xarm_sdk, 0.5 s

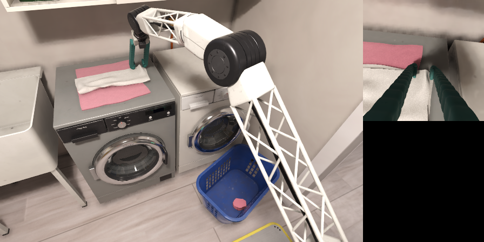R 1300 262 894, 59 -1 -81, -2 -100 0, 46. Camera 151 467 1518, 65 -29 -70, -39 -92 3
arm.set_servo_cartesian([1299.7, 261.9, 894.1, 179.9, -36.1, -0.9])
arm.set_gripper_position(204)

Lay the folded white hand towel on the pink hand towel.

arm.set_servo_cartesian([1299.5, 262.0, 894.6, 179.9, -36.0, -0.9])
arm.set_gripper_position(159)
